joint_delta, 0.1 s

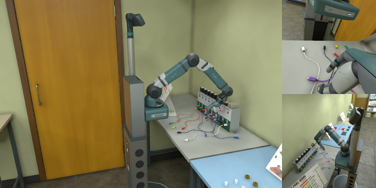R joints 14 45 93 78 -143, 453 -128 124, -16 -34 -93, -73 67 -12, 22, tips 15 21 125, 15 73 126, 6 44 74. Torso joints 716. Base. Camera -425 -1480 812, 24 92 -30, 96 -26 -3

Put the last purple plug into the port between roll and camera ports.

R524543508468433501t500500500i500500500m500500500 B500500500
